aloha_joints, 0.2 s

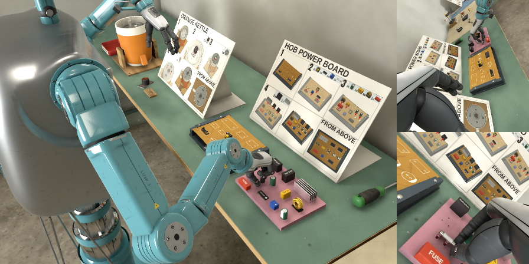R joints 7 39 -27 115 9 -60 40, 451 -251 29, 12 0 -99, 99 3 12, 0, tips 15 38 125, 16 55 126, 6 43 74. L joints 35 52 -6 116 88 -96 -28, 413 284 262, 0 0 -100, -42 91 0, 96, tips 15 12 123, 21 -106 124, 4 -106 125. Torso joints 347. Base. Camera -37 -891 808, 35 72 -60, 87 -48 -8
[0.610, 0.906, -0.100, 2.017, 1.532, -1.668, -0.481, 1.00, 0.015, 0.012, 0.123, 0.021, -0.106, 0.124, 0.004, -0.106, 0.125, 0.130, 0.684, -0.468, 2.011, 0.154, -1.047, 0.701, 0.00, 0.015, 0.038, 0.125, 0.016, 0.055, 0.126, 0.006, 0.043, 0.074, 0.347, 0.000, 0.000, 0.000]

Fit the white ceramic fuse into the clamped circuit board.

[0.610, 0.906, -0.100, 2.017, 1.533, -1.668, -0.481, 1.00, 0.015, 0.012, 0.123, 0.021, -0.106, 0.124, 0.004, -0.106, 0.125, 0.130, 0.677, -0.471, 2.015, 0.147, -1.053, 0.702, 0.00, 0.015, 0.038, 0.125, 0.016, 0.055, 0.126, 0.006, 0.044, 0.074, 0.347, 0.000, 0.000, 0.000]
